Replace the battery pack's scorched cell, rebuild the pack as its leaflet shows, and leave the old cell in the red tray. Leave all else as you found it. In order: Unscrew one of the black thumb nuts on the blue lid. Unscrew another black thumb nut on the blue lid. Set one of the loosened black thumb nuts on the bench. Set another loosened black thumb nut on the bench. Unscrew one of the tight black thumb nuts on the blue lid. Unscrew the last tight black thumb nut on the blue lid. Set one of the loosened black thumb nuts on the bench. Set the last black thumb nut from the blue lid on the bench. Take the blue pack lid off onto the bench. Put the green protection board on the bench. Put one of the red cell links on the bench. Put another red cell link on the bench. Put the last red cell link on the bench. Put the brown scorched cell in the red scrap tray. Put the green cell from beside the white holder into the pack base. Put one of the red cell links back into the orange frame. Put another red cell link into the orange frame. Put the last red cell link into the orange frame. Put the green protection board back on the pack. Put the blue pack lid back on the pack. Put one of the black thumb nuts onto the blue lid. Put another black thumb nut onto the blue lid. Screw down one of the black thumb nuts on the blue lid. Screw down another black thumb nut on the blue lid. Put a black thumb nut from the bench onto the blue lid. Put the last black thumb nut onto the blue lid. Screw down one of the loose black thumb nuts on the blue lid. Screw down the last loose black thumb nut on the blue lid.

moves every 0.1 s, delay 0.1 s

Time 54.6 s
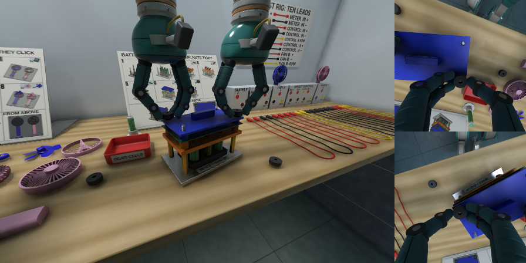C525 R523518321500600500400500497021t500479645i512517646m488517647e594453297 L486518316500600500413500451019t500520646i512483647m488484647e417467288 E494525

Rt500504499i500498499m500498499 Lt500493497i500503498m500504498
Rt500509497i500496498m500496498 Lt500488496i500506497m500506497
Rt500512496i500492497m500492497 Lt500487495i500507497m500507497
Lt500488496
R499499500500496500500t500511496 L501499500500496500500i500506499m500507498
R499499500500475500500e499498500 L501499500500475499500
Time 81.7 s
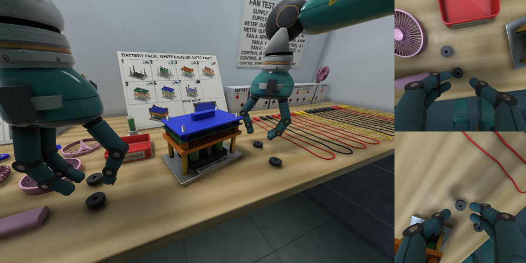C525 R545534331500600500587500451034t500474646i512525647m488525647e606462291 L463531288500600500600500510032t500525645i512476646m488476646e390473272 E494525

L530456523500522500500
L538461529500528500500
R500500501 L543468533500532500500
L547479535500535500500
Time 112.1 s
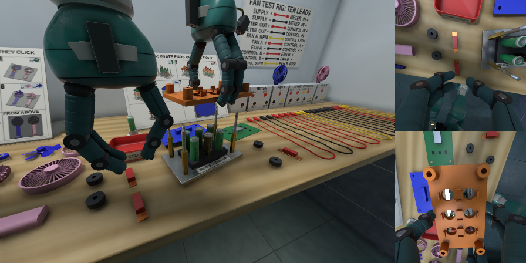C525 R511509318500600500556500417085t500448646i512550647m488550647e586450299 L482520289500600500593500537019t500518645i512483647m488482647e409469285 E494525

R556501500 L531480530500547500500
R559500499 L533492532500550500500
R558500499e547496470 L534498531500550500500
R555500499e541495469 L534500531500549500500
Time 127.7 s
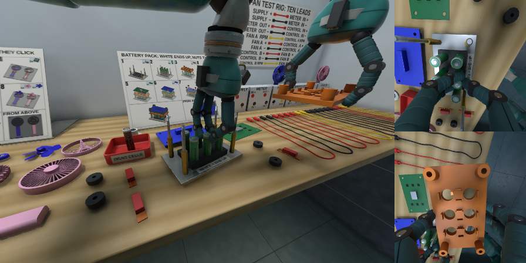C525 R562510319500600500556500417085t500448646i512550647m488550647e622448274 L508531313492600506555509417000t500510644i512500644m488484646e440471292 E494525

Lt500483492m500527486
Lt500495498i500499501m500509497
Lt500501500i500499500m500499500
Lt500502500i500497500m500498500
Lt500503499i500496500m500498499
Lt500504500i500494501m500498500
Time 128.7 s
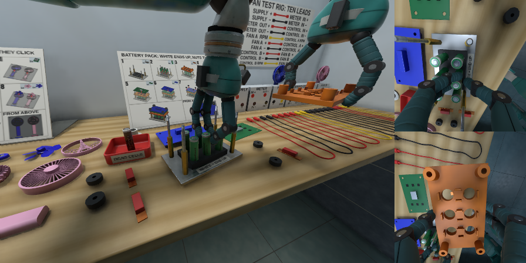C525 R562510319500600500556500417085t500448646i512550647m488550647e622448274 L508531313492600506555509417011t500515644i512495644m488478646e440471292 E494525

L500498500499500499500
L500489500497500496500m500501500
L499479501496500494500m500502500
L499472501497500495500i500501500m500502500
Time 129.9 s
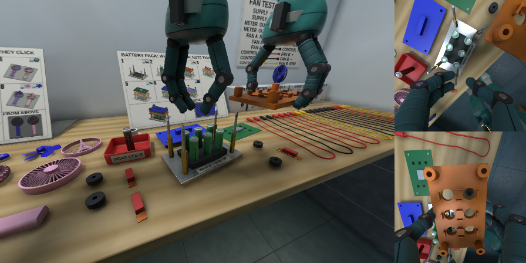C525 R533511317500600500556500417085t500448646i512550647m488550647e601451293 L497512302500600501592500461020t500519645i512482647m488482646e422463290 E494525

R442503501e449503524 L469506472499453500500
R448503501 L469517471499453500500
R459504500 L471529472499457500500
R475508499t500535495i500474497m500473497 L477538479499467501500
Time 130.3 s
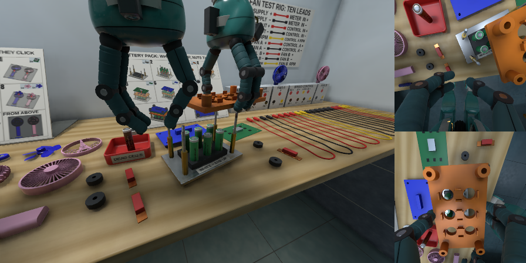C525 R510512318500600500556500417085t500448646i512550646m488550646e581452301 L484518290500600501596499528020t500519645i512482647m488482646e408467284 E494525

R488510499 L485541487500478501500
R497507500 L492533494500488500500
Rt500534496m500474497 L496523498500494500500
L499511499
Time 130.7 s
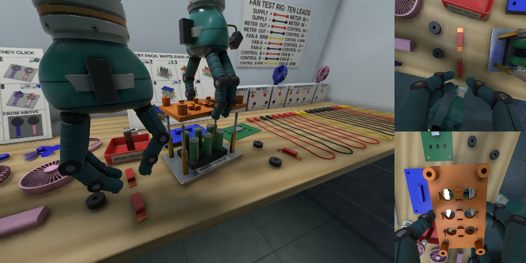C525 R505515317500600500556500417085t500448646i512550646m488550646e578454302 L478533285500600500584500554020t500519645i512482647m488482646e403475281 E494525

hold
Ri500475497m500475497 L500500500500500500500
Rt500533496
R500500500
R500503501i500475498m500475498
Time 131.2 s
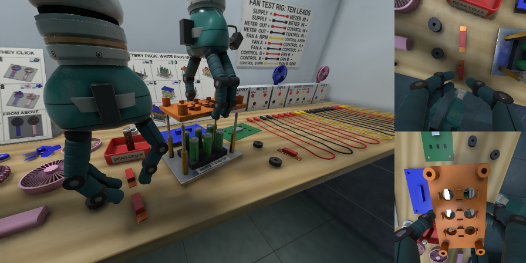C525 R505515317500600500556500417086t500448646i512550646m488550646e578454302 L478535285500600500583500555020t500519645i512482647m488482646e403476281 E494525

R500505502
R500506502t500532497i500476498m500476498
R500506500
R500506499
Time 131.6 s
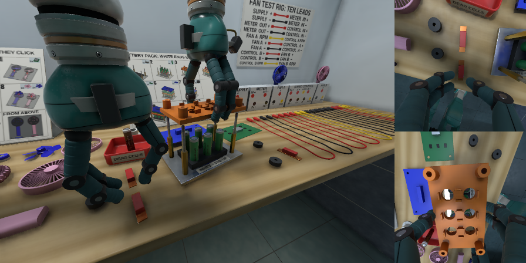C525 R505517318500600500556500417086t500448646i512550646m488550646e578455302 L478535285500600500583500555020t500519645i512482647m488482646e403476281 E494525

R500506499
R501506500
R501506500
R500505501
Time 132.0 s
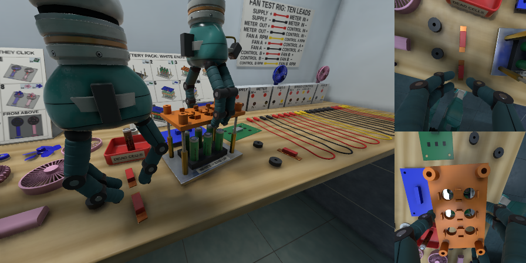C525 R505520318500600500556500417086t500448646i512550646m488550646e578457303 L478535285500600500583500555020t500519645i512482647m488482646e403476281 E494525

R500505501
R500506501
R500506500
R500506500
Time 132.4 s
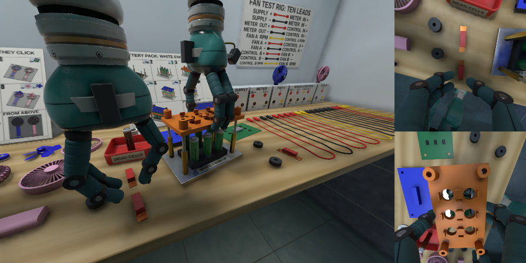C525 R505522318500600500556500417086t500448646i512550646m488550646e578458303 L478535285500600500583500555020t500519645i512482647m488482646e403476281 E494525

R500506500
R499506500
R499506500
R499505500
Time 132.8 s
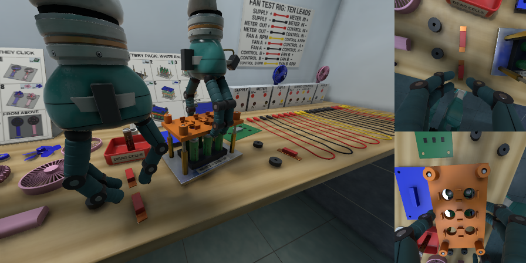C525 R505525318500600500556500417086t500448646i512550646m488550646e578460303 L478535285500600500583500555020t500519645i512482647m488482646e403476281 E494525

R500503500
hold
hold
hold
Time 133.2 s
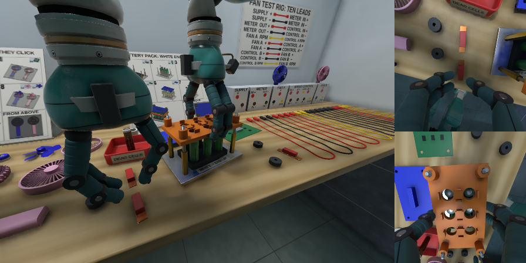C525 R505526318500600500556500417086t500448646i512550646m488550646e578460303 L478535285500600500583500555020t500519645i512482647m488482646e403476281 E494525

R500501500
R500503500
R500504499501501500500
R500504499
R501504500500500500500
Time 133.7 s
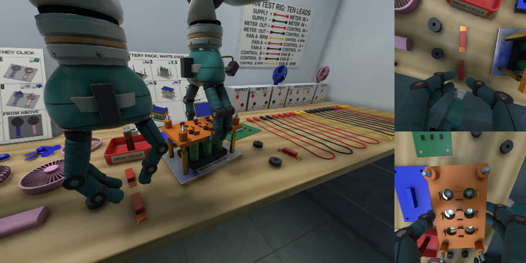C525 R505528318500600501555501416086t500448646i512550646m488550646e578461303 L478535285500600500583500555020t500519645i512482647m488482646e403476281 E494525

R501503500
R500504500
R500505500
R500506500
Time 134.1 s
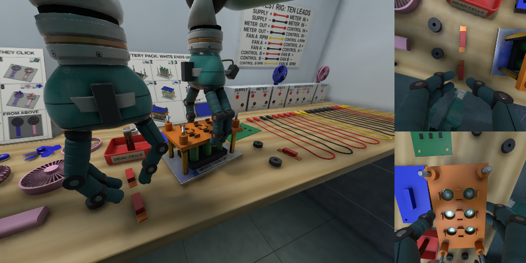C525 R505530318500600501555501417086t500448646i512550646m488550646e578462303 L478535285500600500583500555020t500519645i512482647m488482646e403476281 E494525

R500505500
R499505500
hold
R500500500
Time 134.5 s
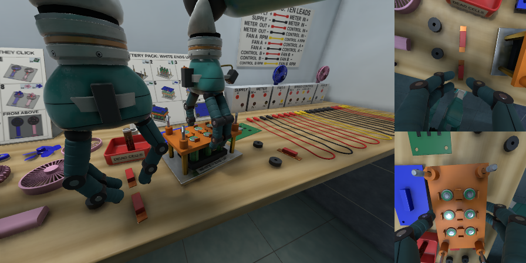C525 R505531318500600501555501417086t500448646i512550646m488550646e577463303 L478535285500600500583500555020t500519645i512482647m488482646e403476281 E494525

hold
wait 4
Rt500525498i500481499m500481499 L499512501
Rt500510500i500493500m500493500 L499523502
Rt500499500i500501500m500501500 L500526501
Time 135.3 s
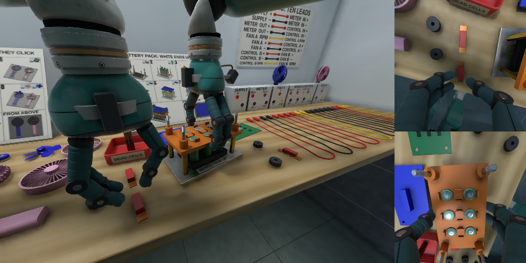C525 R505531318500600501555501417086t500447646i512550646m488551646e577463303 L477540285500600500583500555020t500519645i512482647m488482646e403479280 E494525

R500498500t500498500i500502500m500502500 L501522501t500496500i500504500m500503500
R500488500t500497500i500503500m500503500 L501514500i500505500m500504500
R500476501t500497500i500504500m500504500 Lt500496500i500505500
R501470501499500500500t500491499i500509500m500509500 Lt500496500i500505500m500504500
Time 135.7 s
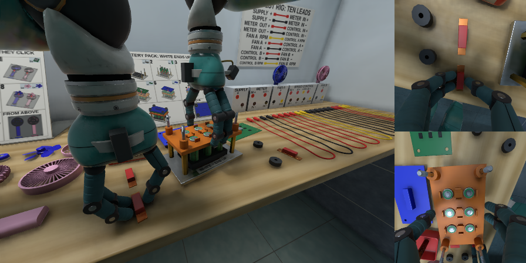C525 R505526318500600501555501417093t500444646i512554646m488554646e578460303 L478545285500600500583500555014t500516645i512485647m488485646e403482280 E494525

R502469501t500503500i500494500m500494500 L499499500t500496500i500505500m500504500
R504470501500503500500t500516500i500487500m500487500 L499489500t500496500i500505500m500504500
R510474501500508500500t500516500i500487500m500487500 L500476500t500499500i500501500m500501500
R524483501500518500500i500487500m500487500 L502464502t500495498i500504498m500503499
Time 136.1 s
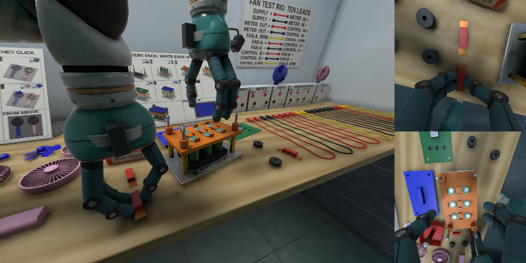C525 R507514318500600500551500414076t500453646i512546646m488546646e580454302 L478540285500600500583500555010t500515646i512488647m488487647e403480280 E494525

R538492501500529500500i500488501m500487501 L504457504t500490495i500507496m500506497
R550498502500539500500t500502500i500488500m500488500 L508450508t500488494i500509495m500508496
R557502503499545500500t500504500i500488500m500488500 L512449512i500509496
R559506504499547500500t500508500i500488500m500488500e547495474 L522458525i500510497m500509497
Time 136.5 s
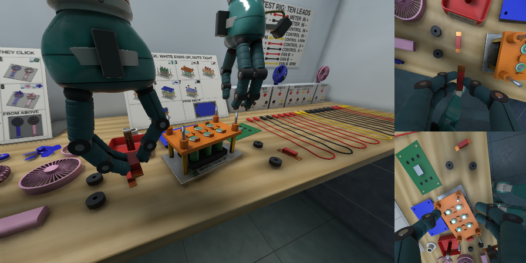C525 R527512319499600500499500400059t500457645i512533647m488533647e598452295 L481520289500600501583500555008t500513645i512488646m488487646e406468284 E494525

R556510504499547499500t500512500i500488500m500488500e542495473 L532472538t500489496
R551520504499543499500t500512500i500489500m500489500 L538487544
R547530504500539500500t500512500i500495500m500495500 L537496546
R540537502500533500500t500512500i500496500m500496500 L534502543
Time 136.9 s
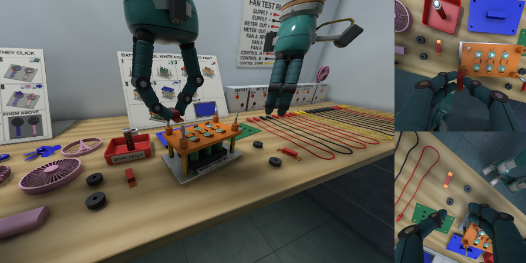C525 R549520321500600500439500421033t500470646i512520647m488520647e614452284 L495513306500600499583501555008t500513645i512488647m488487646e423464290 E494525

R531537501500527500500t500501500 L529504536
R522531501500519499500t500504499i500494499m500494499 L519510524
R515521502500512499500t500502500i500499500m500499500 L509515513
R508511501500506500500t500507499i500497499m500497499 L503521506
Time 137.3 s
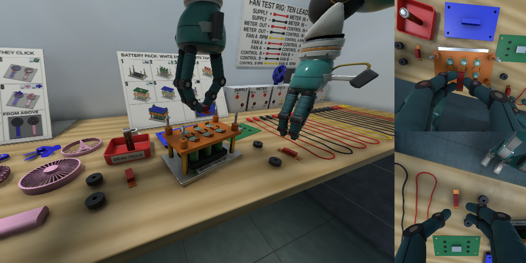C525 R560533321500600499418500443023t500476645i512517646m488517646e619457279 L504516317499600500583501555008t500513645i512488647m488487646e434465292 E494525

Rt500502500i500502500m500502500 L501521502
R500500500t500501500i500499500m500500499 L500514500
Rt500501501i500502501m500502501
hold
